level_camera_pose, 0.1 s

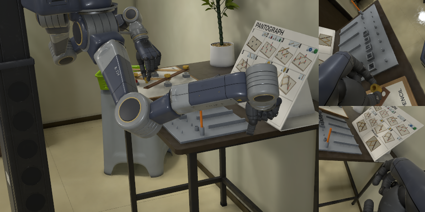R 203 495 1233, -8 95 30, 33 -26 91, 16, tips 18 25 107, 17 69 107, 6 43 74, -10 40 66, -22 39 60. L -80 539 1896, 0 100 0, -48 0 88, 4, tips 15 -33 124, 16 -60 125, 7 -45 63, -10 -43 56, -22 -42 51. Base. Camera 629, -2 33 94, 100 6 0
R551624558492595530533474591016t500500500i500500500m500500500r500500500l500500500 L480635724500600500452500588004t500500500i500500500m500500500r500500500l500500500 B500500500

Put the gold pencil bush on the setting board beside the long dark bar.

Ri500500501r500500499l500501500 L480637725500600500452500588000t501489497i502511496l501501500
